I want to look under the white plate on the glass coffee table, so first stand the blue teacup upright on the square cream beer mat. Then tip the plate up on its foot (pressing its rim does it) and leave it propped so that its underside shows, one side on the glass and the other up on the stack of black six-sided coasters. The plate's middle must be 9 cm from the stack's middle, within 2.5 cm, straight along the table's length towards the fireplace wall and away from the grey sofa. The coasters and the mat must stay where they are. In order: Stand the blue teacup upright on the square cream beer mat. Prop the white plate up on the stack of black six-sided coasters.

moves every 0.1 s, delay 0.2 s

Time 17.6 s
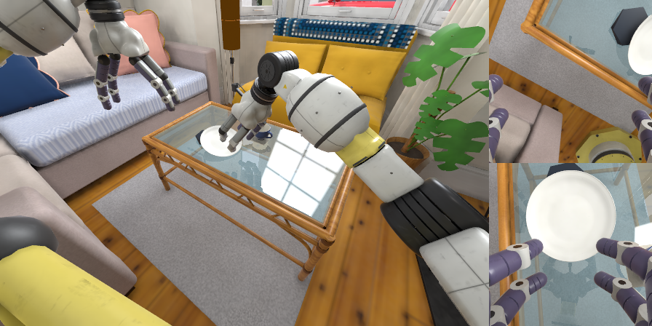C542 R495605408464587533565498576116t530428735i529570735m471570735r471430736e593579297 L404572416500600500600500494202t529617735i529383734m471383734r471617734e327539342

R521473459t500496500m500506500
R519476461497498501500
R516480466497498501500
R513485474e512499496
R510488480497499500500e508499497
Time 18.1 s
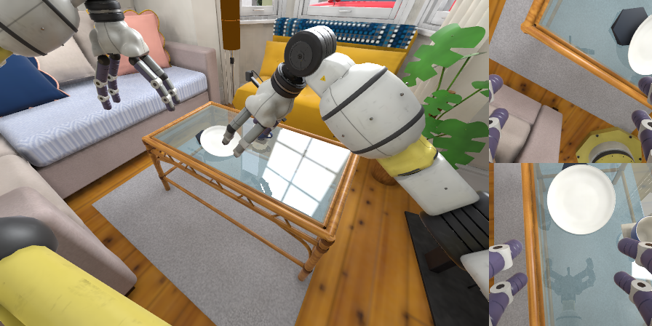C542 R504591389462586535565498576145t530414734i529585734m471586735r471414735e611581292 L404571415500600500600500494202t529617735i529383734m471383734r471617734e327539342

R506493487e504498499
R503498494
hold
hold
hold
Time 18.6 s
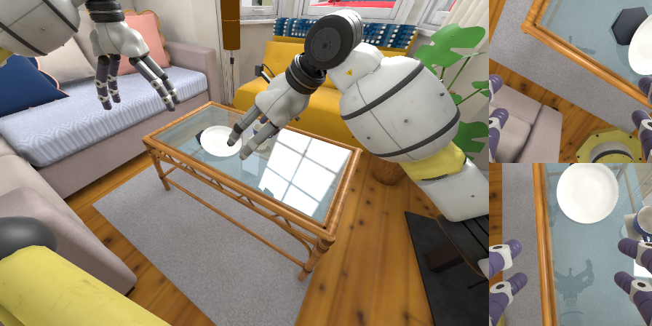C542 R508587381462586533564499576146t530414734i529586734m471586735r471414735e614581291 L404572415500600500600500494202t529617735i529383734m471383734r471617734e327539342

hold
hold
hold
hold
hold
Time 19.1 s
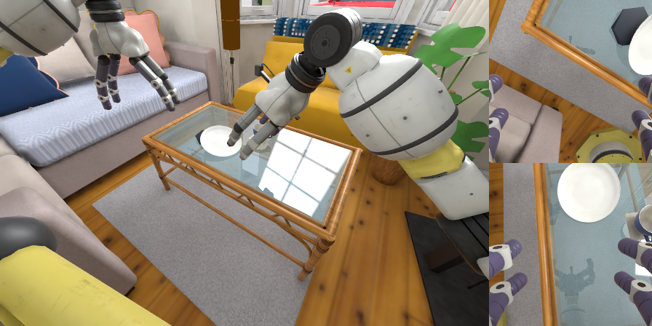C542 R508587382462587532564500577146t530414734i529586734m471586735r471414735e613581291 L404572415500600500600500494202t529617735i529383734m471383734r471617734e327539342

hold
hold
hold
hold
hold
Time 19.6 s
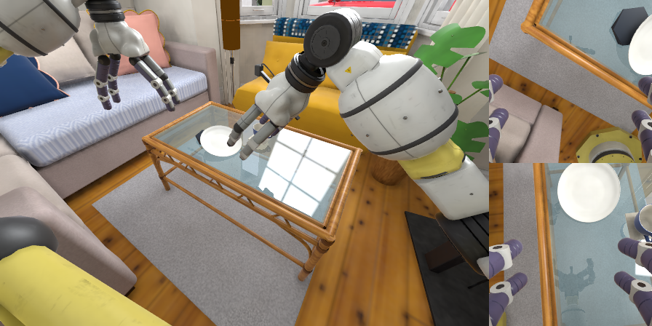C542 R508587382462587532564500577146t530414734i529586734m471586735r471414735e613581291 L404572415500600500600500494202t529617735i529383734m471383734r471617734e327539342

done
